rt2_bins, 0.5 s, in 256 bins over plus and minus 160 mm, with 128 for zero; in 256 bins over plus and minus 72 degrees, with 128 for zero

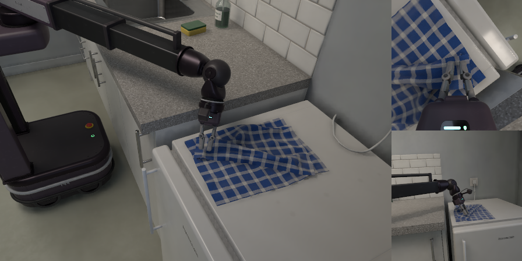R 447 -931 888, -31 -38 -87, -78 63 0, 10. Camera 152 -1450 1473, 34 67 -66, 90 -43 3

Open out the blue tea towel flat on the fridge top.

0 128 129 119 138 119 92 186
